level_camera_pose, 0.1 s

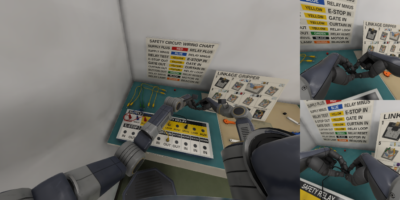R 304 586 405, -66 74 13, 20 0 98, 1, tips 16 35 124, 16 58 126, 6 45 63, -10 43 56, -22 41 51. L 280 577 408, 68 72 -11, -15 0 -99, 7, tips 15 -35 125, 24 -58 125, 6 -56 126, -9 -41 66, -21 -39 59. Base. Head -11 52. Camera 707, 0 78 62, 100 0 0
R576647351434574513520500598001t500500500i500500500m500500500r500500500l500500500 L570644352568572489485500401007t500500500i500500500m500500500r500500500l500500500 B500500500 E500500

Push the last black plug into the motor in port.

R576647351434574513520500598000t501510497i502490497r500499500l501500500 L570644352568572489485500401000t501490497i499509499m500504497r500500498l500500498
